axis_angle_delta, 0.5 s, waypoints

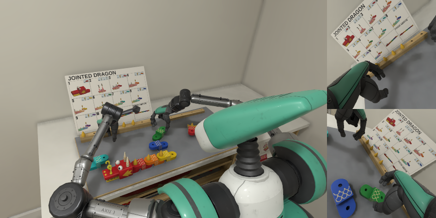R 655 3 71, 0 2 -100, 87 50 1, 55, tips 15 12 124, 24 82 125, 6 82 126, -10 40 66, -22 39 59. L 652 245 87, -1 -1 -100, -100 -1 1, 31, tips 15 -24 124, 24 -69 125, 7 -69 125, -10 -40 66, -21 -39 59. Base. Camera -130 419 726, 75 -41 -53, -45 -89 6

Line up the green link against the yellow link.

right position: -0.1 0.1 -0.3; rotation: 0.04 -0.02 1.00 0.5; gripper: 5.4; thumb: 0.0 -0.1 0.0; index: 0.0 0.0 0.0; middle: 0.0 0.0 0.0; ring: 0.0 0.0 0.0; little: 0.0 0.1 0.0
left position: 8.1 8.8 -0.1; rotation: 0.54 -0.40 0.74 0.7; gripper: 3.1; thumb: 0.0 0.1 0.0; index: 0.0 -0.1 0.0; middle: 0.0 0.0 0.0; ring: 0.0 0.0 0.0; little: 0.1 0.0 0.0
base: 0.0 0.0 0.0
